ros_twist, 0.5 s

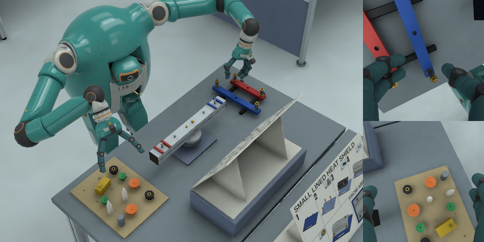R 511 -324 230, 64 -11 -76, -18 -98 -1, 126, tips 0 -75 146, 12 74 147, -12 74 147. L 407 356 124, -6 -28 -96, -29 -92 28, 50, tips 0 34 146, 12 -33 147, -12 -33 147. Base. Camera 1474 -882 1560, -52 45 -73, 68 74 -3

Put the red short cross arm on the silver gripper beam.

right_twist: {linear: {x: 0.000, y: 0.000, z: 0.000}, angular: {x: 0.00, y: 0.00, z: 0.00}}
right_gripper: {position: 0.126}
right_thumb: {thumb_x: 0.000, thumb_y: 0.000, thumb_z: 0.000}
right_index: {index_x: 0.000, index_y: 0.000, index_z: 0.000}
right_middle: {middle_x: 0.000, middle_y: 0.000, middle_z: 0.000}
left_twist: {linear: {x: -0.023, y: 0.095, z: -0.039}, angular: {x: 0.43, y: -0.01, z: 0.56}}
left_gripper: {position: 0.050}
left_thumb: {thumb_x: 0.000, thumb_y: 0.000, thumb_z: 0.000}
left_index: {index_x: 0.000, index_y: 0.000, index_z: 0.000}
left_middle: {middle_x: 0.000, middle_y: 0.000, middle_z: 0.000}
cmd_vel: {linear: {x: 0.000, y: 0.000}, angular: {z: 0.000}}
